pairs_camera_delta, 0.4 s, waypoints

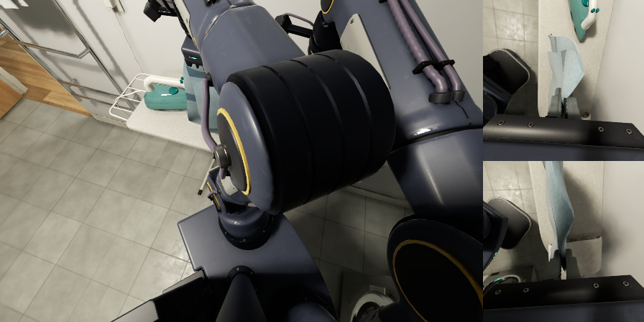R 150 -165 460, 3 20 98, 29 -94 19, 7. L -74 -230 493, 2 21 98, 29 -94 19, 6. Camera 1584, 0 -44 -90

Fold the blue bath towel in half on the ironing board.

R: position x=+0 y=+0 z=+0 rotation rx=-0.1 ry=+0.0 rz=+0.0 grip=-1 | L: position x=+0 y=+0 z=+0 rotation rx=-0.2 ry=-0.2 rz=+0.1 grip=-3
